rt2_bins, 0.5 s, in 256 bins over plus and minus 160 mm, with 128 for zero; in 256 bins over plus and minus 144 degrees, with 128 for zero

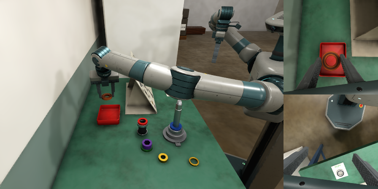R 338 -156 273, 0 0 -100, 0 100 0, 128. L 811 384 156, 24 -30 -92, -79 -61 0, 54. Base. Camera 321 998 616, 36 -78 -51, -90 -43 1

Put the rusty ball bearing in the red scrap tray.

0 128 128 128 128 128 128 0 128 126 84 128 128 131 167 128 128 128
